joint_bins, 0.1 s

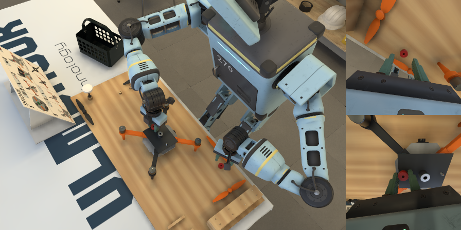R joints 97 26 -97 103 76 -81 -113, 436 -79 852, 0 0 -100, -21 98 0, 26. L joints 72 57 -87 138 -126 86 107, 273 213 818, -1 0 -100, 42 -91 0, 48. Torso joints 455. Base. Camera 815 453 1946, -37 -41 -83, -81 59 7

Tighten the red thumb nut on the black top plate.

125 128 132 128 126 125 163 30 128 128 128 128 128 128 128 112 128 128 128 128
